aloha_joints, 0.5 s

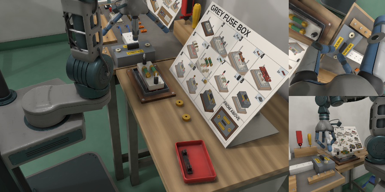R joints 16 -50 -7 109 1 78 -33, 460 113 127, 0 -1 -100, 41 91 -1, 14, tips 0 -20 154, 123 0 139, 0 13 152, -122 0 139. Torso joints 456. Base. Camera 29 -737 633, 37 66 -65, 87 -49 0
[0.285, -0.879, -0.125, 1.904, 0.021, 1.368, -0.575, 0.09, 0.000, -0.020, 0.154, 0.123, 0.000, 0.139, 0.000, 0.013, 0.152, -0.122, 0.000, 0.139, 0.456, 0.000, 0.000, 0.000]

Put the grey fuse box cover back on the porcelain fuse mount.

[0.264, -0.916, -0.051, 1.930, 0.007, 1.264, -0.746, 0.21, 0.000, -0.026, 0.157, 0.124, 0.000, 0.138, 0.000, 0.026, 0.157, -0.124, 0.000, 0.138, 0.456, 0.000, 0.000, 0.000]
